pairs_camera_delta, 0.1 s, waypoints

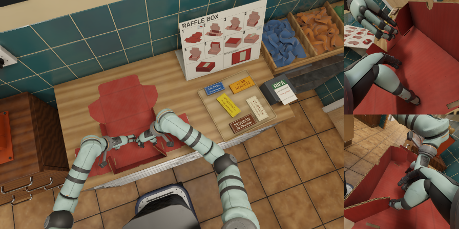R -107 133 940, 2 50 86, -99 11 -4, 37, tips 13 14 105, 18 63 105, 4 63 105. L -221 141 999, 1 28 96, -88 46 -12, 81, tips 12 9 104, 18 -88 104, 3 -87 105. Base. Camera 1010, 1 -30 -95

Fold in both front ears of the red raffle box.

R: position x=+1 y=-20 z=-13 rotation rx=+1.2 ry=-0.9 rz=+0.0 grip=-4 thumb thumb_x=+0 thumb_y=+3 thumb_z=+0 index index_x=+0 index_y=-1 index_z=+0 middle middle_x=+0 middle_y=-2 middle_z=+0 | L: position x=-2 y=+2 z=+8 rotation rx=-1.4 ry=-1.1 rz=-0.1 thumb thumb_x=+0 thumb_y=+0 thumb_z=-1 index index_x=+0 index_y=+1 index_z=+1 middle middle_x=-4 middle_y=-1 middle_z=+1 | base forward=+0 left=+0 turn_left=+0.0
